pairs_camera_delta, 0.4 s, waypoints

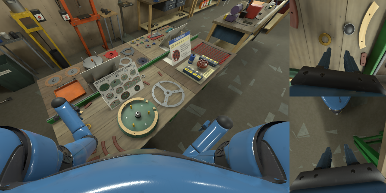R 437 266 719, 0 55 83, -65 -63 42, 40. L -527 165 785, 1 56 83, -58 -67 46, 40. Base. Camera 848, 0 -55 -83

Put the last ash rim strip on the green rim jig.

R: position x=-1 y=+0 z=+0 rotation rx=+0.1 ry=+0.1 rz=-0.4 grip=-1 | L: position x=-90 y=-11 z=+19 rotation rx=+0.1 ry=-0.5 rz=+0.0 | base forward=+0 left=+0 turn_left=+0.0
